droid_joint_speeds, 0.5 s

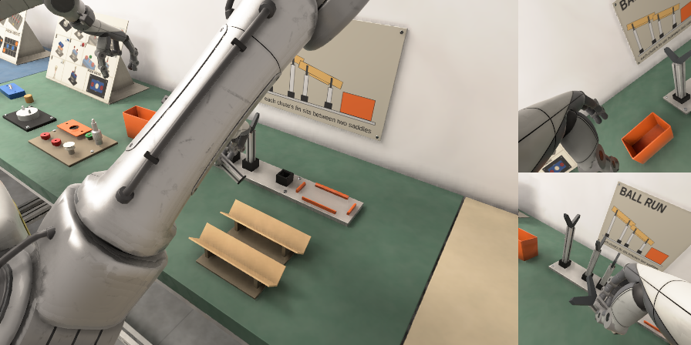R joints 132 46 -122 115 -105 35 -75, 551 -10 925, 0 21 -98, 99 11 3, 14, tips 16 37 133, 25 67 135, 7 67 135, -11 47 60. L joints 63 90 -40 94 -94 74 -156, 609 428 1013, 0 0 -100, -100 -2 0, 69, tips 12 -8 134, 25 -94 135, 7 -94 135, -11 -44 71. Torso joints 560. Base. Camera 41 -498 1387, 65 49 -58, 61 -79 1

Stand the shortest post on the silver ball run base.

[-0.17, 0.37, -0.05, -0.03, -0.11, -0.38, -0.05, 1.00, -0.002, 0.000, 0.000, 0.000, 0.000, 0.000, 0.000, 0.000, 0.000, 0.000, 0.000, 0.000, -0.01, 0.00, 0.00, 0.00, 0.00, -0.01, 0.00, 0.34, 0.000, 0.000, 0.000, 0.000, 0.000, 0.000, 0.000, 0.000, 0.000, 0.000, 0.000, 0.000, 0.003, 0.000, 0.000, 0.000]
